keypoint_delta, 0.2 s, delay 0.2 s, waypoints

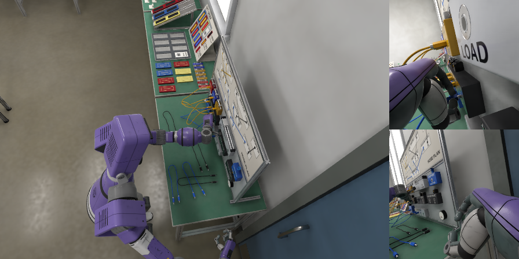R 267 1455 237, -26 50 82, 72 -47 51, 12, tips 18 28 106, 18 66 108, 6 43 74, -10 40 66. L 242 1423 947, 33 79 51, 18 48 -86, 0, tips 15 -35 106, 19 -55 109, 6 -45 63, -11 -43 56. Base. Camera 1576, 7 85 52, 100 -8 0

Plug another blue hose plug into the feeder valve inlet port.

R501501500497502498504498503t500500500m500500499r500500499 L509501502507496501506496501t506476484i505522482m500500500r500500500 B500501499
